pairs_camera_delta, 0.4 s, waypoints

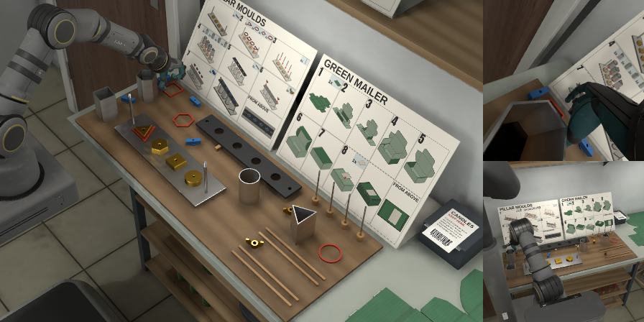R -198 -223 2066, -1 71 71, 66 -52 53, 37, tips 13 6 94, 13 73 96, 5 37 62. Base. Camera 1349, 1 -70 -71

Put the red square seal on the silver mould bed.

position x=+0 y=+17 z=+17 rotation rx=+0.1 ry=+0.0 rz=+0.0 grip=+1 thumb thumb_x=+0 thumb_y=+0 thumb_z=+0 index index_x=+0 index_y=+0 index_z=+0 middle middle_x=+0 middle_y=+0 middle_z=-1 | base forward=+0 left=+0 turn_left=+0.0
